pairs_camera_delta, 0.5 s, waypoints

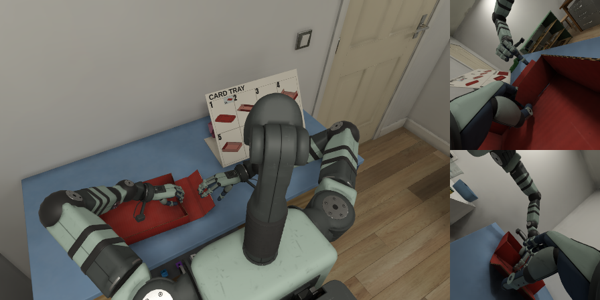R -46 159 1031, -62 72 33, -67 -27 -69, 72, tips 13 -3 105, 17 81 107, 3 83 106, -10 85 103. L -177 193 1077, 28 58 76, -87 49 -6, 1, tips 15 -41 97, 17 -51 103, 3 -57 103, -11 -65 102. Base. Camera 911, 0 -71 -71

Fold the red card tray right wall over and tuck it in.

R: position x=-17 y=+20 z=+11 rotation rx=-1.6 ry=-3.2 rz=+3.2 grip=+3 thumb thumb_x=+0 thumb_y=-2 thumb_z=+0 index index_x=+0 index_y=+2 index_z=-1 middle middle_x=+0 middle_y=+0 middle_z=+0 ring ring_x=+0 ring_y=-1 ring_z=+0 | L: position x=+0 y=+0 z=-1 rotation rx=+0.3 ry=+0.8 rz=-0.1 grip=+45 thumb thumb_x=-3 thumb_y=+36 thumb_z=+7 index index_x=+0 index_y=-12 index_z=+3 middle middle_x=+0 middle_y=-8 middle_z=+2 ring ring_x=+0 ring_y=+1 ring_z=+0 | base forward=+0 left=+0 turn_left=+0.0
